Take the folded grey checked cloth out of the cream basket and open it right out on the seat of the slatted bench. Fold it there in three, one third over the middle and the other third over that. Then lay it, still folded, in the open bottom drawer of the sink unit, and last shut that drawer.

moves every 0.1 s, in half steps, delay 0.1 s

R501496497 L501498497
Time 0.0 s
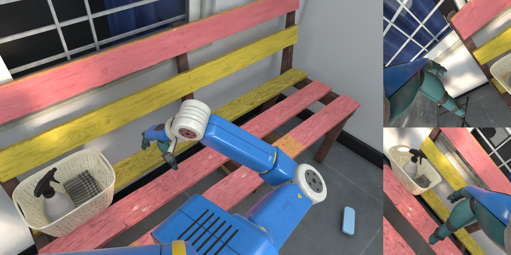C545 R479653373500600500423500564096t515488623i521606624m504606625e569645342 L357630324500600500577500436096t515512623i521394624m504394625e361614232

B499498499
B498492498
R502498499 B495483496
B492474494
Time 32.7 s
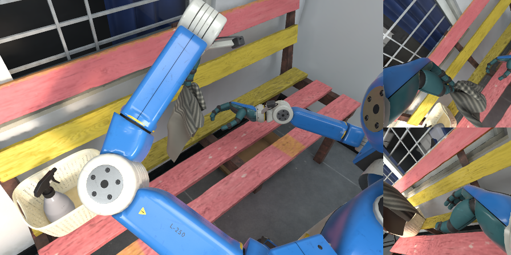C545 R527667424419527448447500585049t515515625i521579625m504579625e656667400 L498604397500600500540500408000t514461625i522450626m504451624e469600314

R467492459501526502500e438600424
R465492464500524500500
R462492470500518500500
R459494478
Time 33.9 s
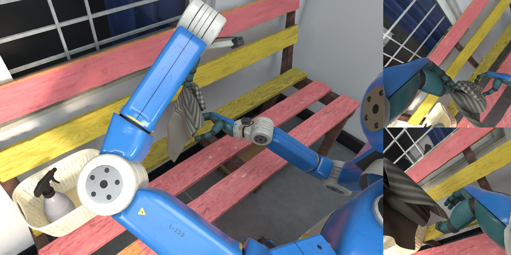C545 R505666410409526466465500594049t515515625i521579625m504579625e629691382 L498604397500600500540500408000t514461625i522450626m504451624e469600314

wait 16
Rt500506500i500495500m500495500
hold
Rt500506500i500495500m500495500
Rt500505500i500496500m500495500
Rt500505500i500496500m500495500
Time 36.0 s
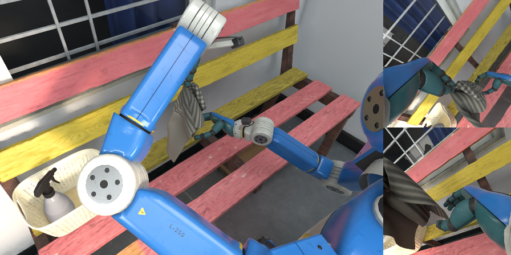C545 R505666410409526466465500594039t515520625i521574625m504574625e629691382 L498604397500600500540500408000t514461625i522450626m504451624e469600314

Rt500504500i500496500m500495500
Rt500505500i500496500m500495500
Rt500505500i500496500m500495500
Rt500505500i500496500m500495500
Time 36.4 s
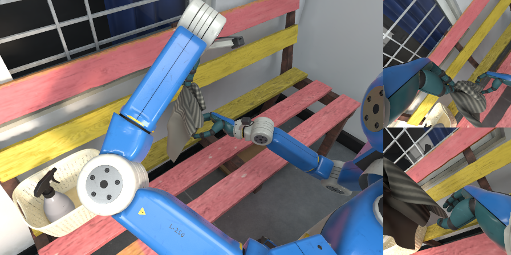C545 R505666410409526466465500594029t515525625i521570625m504568625e629691382 L498604397500600500540500408000t514461625i522450626m504451624e469600314

Rt500505500i500496500m500495500
Rt500505500i500496500m500495500
Rt500505500i500496500m500495500
Rt500505500i500496500m500495500
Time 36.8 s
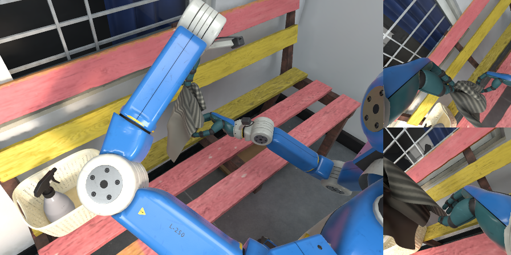C545 R505666410409526466465500594017t515531625i521565625m504562625e629691382 L498604397500600500540500408000t514461625i522450626m504451624e469600314

Rt500505500i500496500m500495500
Rt500505500i500496500m500495500
Rt500506500i500496500m500495500
Rt500506500i500496500m500495500
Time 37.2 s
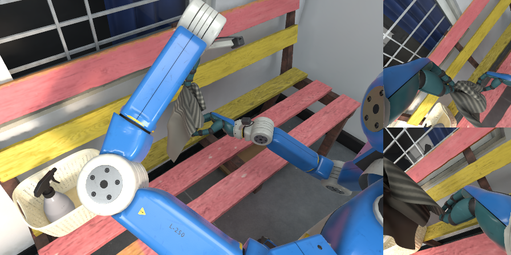C545 R505666410409526466465500594006t515537625i521560625m504556625e629691382 L498604397500600500540500408000t514461625i522450626m504451624e469600314

Rt500506500i500496500m500495500
Rt500506499i500495500m500495499
Rt500506499i500495500m500494499
Rt500504499i500494500
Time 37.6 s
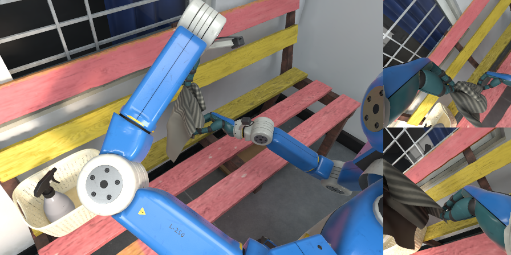C545 R505666410409526466465500594000t515541626i521556626m504552626e629691382 L498604397500600500540500408000t514461625i522450626m504451624e469600314

Rt500503499i500493499
Rm500497498
Rt500509497m500496498
Rt500514496i499493498m501495498
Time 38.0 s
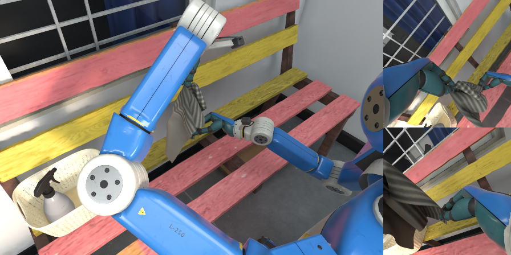C545 R505666410409526466465500594000t516539626i522552626m504549626e629691382 L498604397500600500540500408000t514461625i522450626m504451624e469600314

Rt500515495i499493497m501495498
hold
hold
Ri499492497
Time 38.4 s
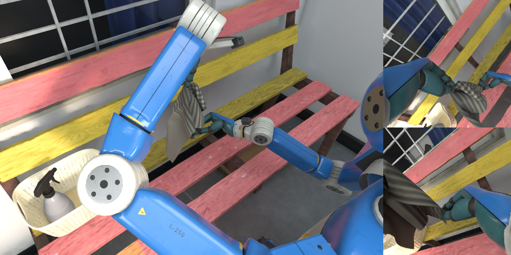C545 R505666410409526466465500594000t516541626i522552626m504549626e629691382 L498604397500600500540500408000t514461625i522450626m504451624e469600314

hold
hold
hold
hold
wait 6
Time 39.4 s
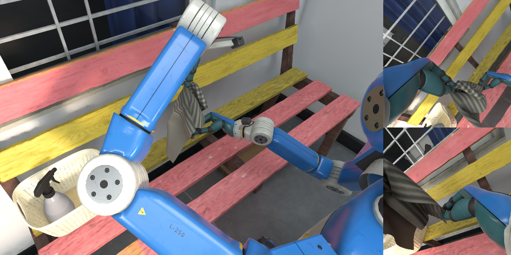C545 R505666410409526466465500594000t516541626i522552626m504549626e629691382 L498604397500600500540500408000t514461625i522450626m504451624e469600314

hold
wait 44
R510472506506496490500 L485506488503498496500
R520444512509492479500 L467516476504496491500
R524430517513490473500 L457522470505496488500e470530455
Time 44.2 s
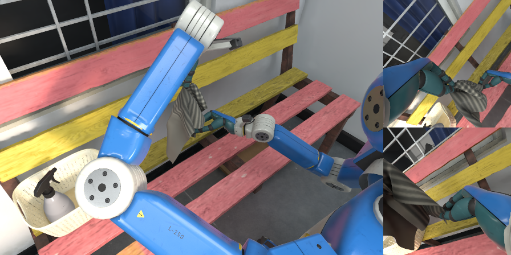C545 R506664411410528466464500593000t516541626i522552626m504549626e629690384 L497605396501600501540500408000t514461625i522450626m504451624e468600313

R524432515512490471500 L458520472506496486500e471526450
R524430515512488471500 L459520474506494486500e474528450
R521430514512488471500 L459520474505494488500e478536457
R517430511513490473500 L459520474505496488500e480534458
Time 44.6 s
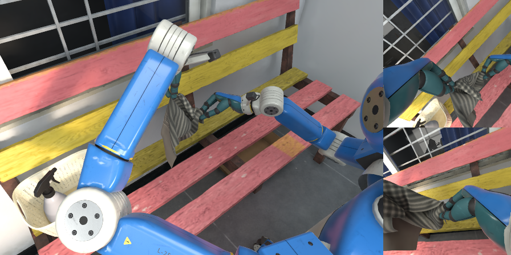C545 R512650415422551463456499590000t516541626i522552626m504549626e629676402 L488611390512599506544500410000t514461625i522450626m504451624e462606303

R514428509513490473500 L462522475505496488500
R509428504514492475500 L468524478505496488500
R505426502514492475500 L476526483507494487500
R503428501517492476500 L484530490510494484500
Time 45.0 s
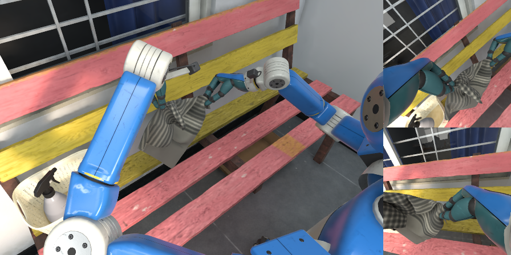C545 R514636416436568464451499587000t516541626i522552626m504549626e624659414 L481616386520598510546500411000t514461625i522450626m504451624e459613294

R499426498517492476500 L490534494512492480500
R496426497515494476500 L499536498515490476500
R496424497515494476500 L505540502516490474500
R498426496515492476500 L513542507516492474500
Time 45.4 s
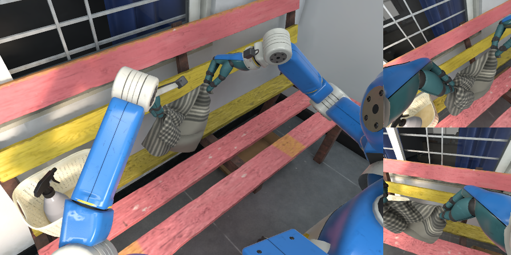C545 R515622417450581470446499584000t516541626i522552626m504549626e615641421 L480623386533592521552501415000t514461625i522450626m504451624e457622287

R498426496515492476500 L516544510517490476500
R498428496517492476500 L519546510517490476500
R498428496517492476500e461410498 L519546510517490473500e506536486
R498428496515492476500e474398493 L517544511517490473500e511558478
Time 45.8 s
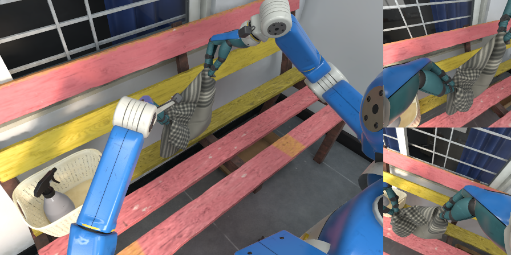C545 R515608417467592477441499581000t516541625i522552626m504549626e606623423 L483633388547582534558501418000t514461625i522450626m504451624e458634281

R498430496514494479500e483396489 L516542510517490476500
R499452498510496488500e495432491 L512526505510494485500
R502482499504498495500
L503498501
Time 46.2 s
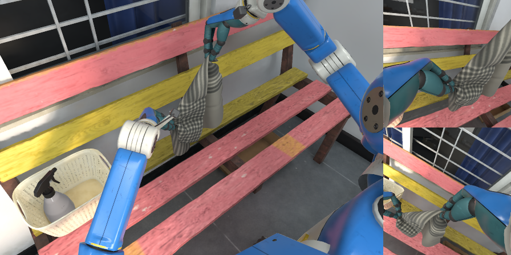C545 R514597416480597484438500578000t516541625i522552626m504549626e602604421 L486640390555571544562500422000t514461625i522450626m504451624e460644277

L503496501500500500500
hold
hold
L502498499
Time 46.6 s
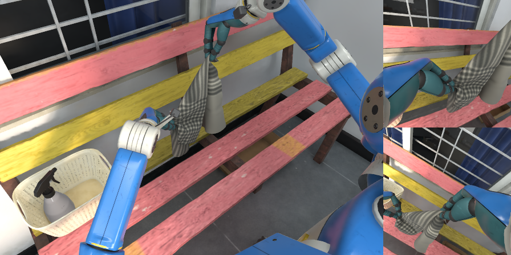C545 R514597416480597484438500578000t516541625i522552626m504549626e603604421 L486640391555571544562500422000t514461625i522450626m504451624e460645277

hold
hold
hold
hold
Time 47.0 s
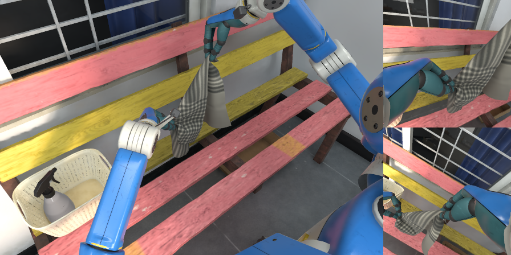C545 R514597417479597484438500578000t516541625i522552626m504549626e603604421 L486640391555571544562500422000t514461625i522450626m504451624e460645277

hold
hold
hold
hold
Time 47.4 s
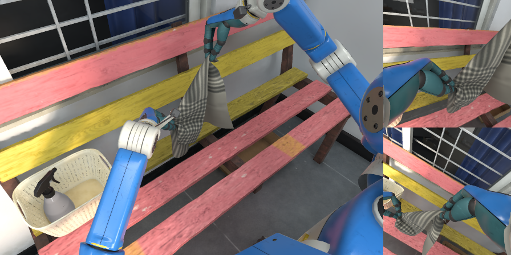C545 R514597417479597484438500578000t516541625i522552626m504549626e603604421 L486640391555571544562500422000t514461625i522450626m504451624e460645277

hold
hold
hold
hold
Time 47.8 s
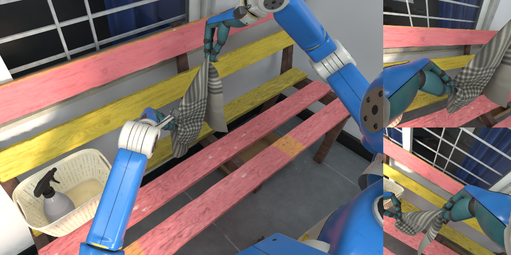C545 R514597417479597484438500578000t516541625i522552626m504549626e603604421 L486640391555571544562500422000t514461625i522450626m504451624e460645277

hold
hold
hold
hold
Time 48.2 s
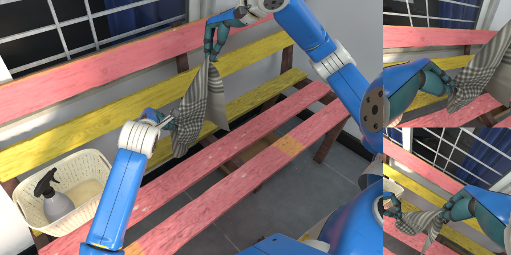C545 R514597417479597484438500578000t516541625i522552626m504549626e603604421 L486640391555571544562500422000t514461625i522450626m504451624e460645277

hold
hold
hold
L504502500503500496500
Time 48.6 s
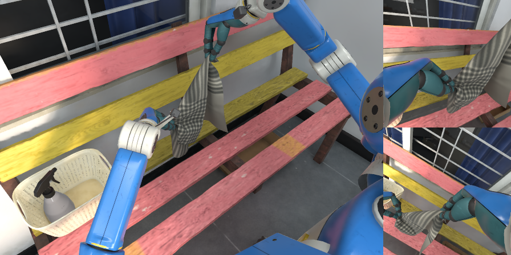C545 R514597416479597484438500578000t516541625i522552626m504549626e603604421 L486640391555571544562500422000t514461625i522450626m504451624e460645277

L504508500505500493500t502495498i499501499m500496501
L504512500509500491500t501511500i499485502m500482502
L503512501509500491500t501523500i499474500m500477501
L502516499508500489500t501525500i499476500m501477500
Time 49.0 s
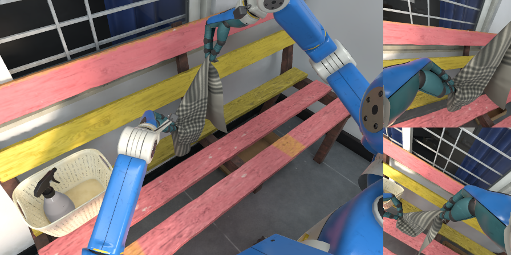C545 R514597417479597484438500578000t516541625i522552626m504549626e603604421 L487641391558567546562500422001t514462624i522447626m504445625e461648275

L495522496510500488500t500516499i500483498m501485499
L485534485512500485500
L475544479517500480500t500502500m500497500
L473554478517500477500i500499500
